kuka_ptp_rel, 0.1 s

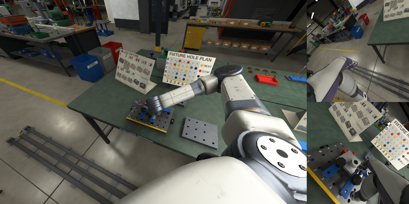R joints 84 51 -109 124 39 -89 117, 481 -235 953, 0 0 -100, 81 -58 0, 55, tips 11 7 124, 24 76 126, 6 77 125, -10 41 64, -22 39 60. L joints -7 75 45 119 81 -95 18, 412 463 1216, 0 0 -100, -100 0 0, 96, tips 15 12 123, 21 -106 124, 4 -106 125, -13 -107 122, -28 -104 102. Torso joints 779. Base. Head -28 47. Camera 121 -39 1491, 61 -32 -73, -47 -88 0

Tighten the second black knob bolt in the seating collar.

R: PTP_REL {A1 -0.02, A2 0.11, A3 -0.02, A4 -0.08, A5 -0.02, A6 0.18, A7 -0.10}
R: GRIP(44.8)
L: PTP_REL {A1 0.01, A2 0.20, A3 -0.15, A4 0.06, A5 0.04, A6 0.13, A7 0.20}
SET_base({forward 0.2, left 0.2, turn_left 0.03})
